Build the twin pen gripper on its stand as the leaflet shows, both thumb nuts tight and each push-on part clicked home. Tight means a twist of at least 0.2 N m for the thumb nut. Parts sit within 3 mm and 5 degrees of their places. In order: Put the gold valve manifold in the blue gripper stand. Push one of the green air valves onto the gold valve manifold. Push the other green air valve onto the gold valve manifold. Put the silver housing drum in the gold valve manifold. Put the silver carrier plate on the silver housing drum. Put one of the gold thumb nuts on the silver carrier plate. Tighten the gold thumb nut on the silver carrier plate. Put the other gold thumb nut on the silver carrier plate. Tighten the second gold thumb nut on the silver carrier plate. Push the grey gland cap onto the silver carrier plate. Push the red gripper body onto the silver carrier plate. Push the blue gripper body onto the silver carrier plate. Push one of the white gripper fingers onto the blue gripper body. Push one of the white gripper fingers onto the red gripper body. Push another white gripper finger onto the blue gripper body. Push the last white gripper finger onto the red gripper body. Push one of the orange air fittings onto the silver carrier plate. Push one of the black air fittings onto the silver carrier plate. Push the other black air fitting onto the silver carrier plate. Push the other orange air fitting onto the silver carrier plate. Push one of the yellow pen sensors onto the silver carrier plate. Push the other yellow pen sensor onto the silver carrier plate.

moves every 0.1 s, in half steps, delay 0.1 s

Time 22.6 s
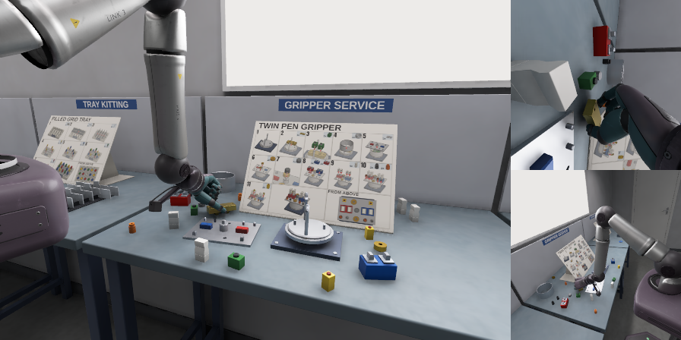C513 R478575438566570525465500594013t515528624i518568625m506544567r490541559l479540553e460450384

R501478497t504526491m500500497r499501498l500501498
R500454496501500502500
R503420492498506505500
R508398479494512511500t504526491m500501499r500501499e470402426
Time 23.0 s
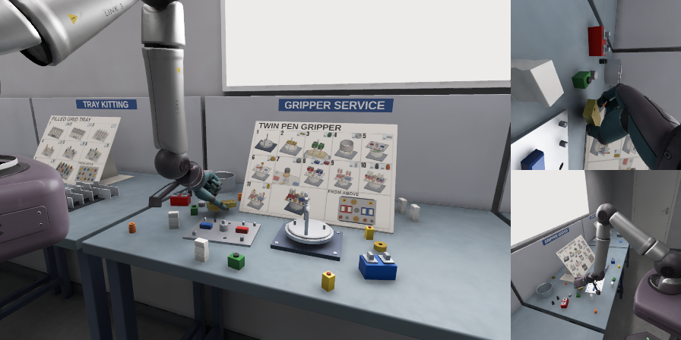C513 R478571437566571525465500594013t515528624i518568625m506544564r490542557l478541551e460447382

R525394446487522521500
R541406408484530529500
R556434376480538535500
R565462361482542538500
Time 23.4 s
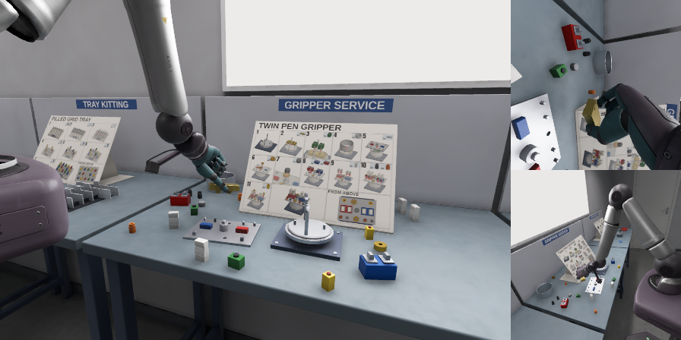C513 R482555427559580511477503597014t516528624i518568625m506545563r490542556l478541551e455430367

R568482353481548543500
R574492353483550546500
R577494360488552549500t505526490r500501499
R583496369493552549500
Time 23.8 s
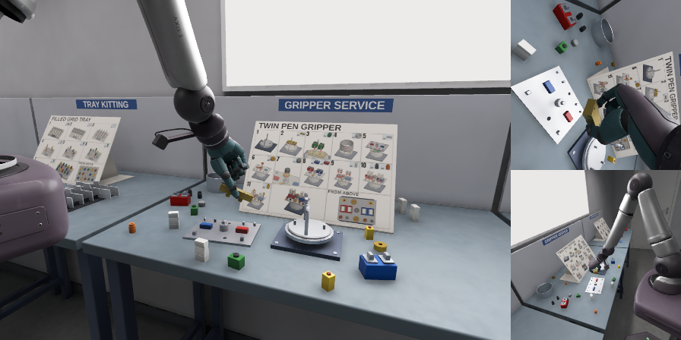C513 R492552405541591491500510600014t516528624i518568625m506545563r490542556l478541551e458421347

R596496378499554548500
R610498385503556549500
R627498395511558550500
R643498406519560549500
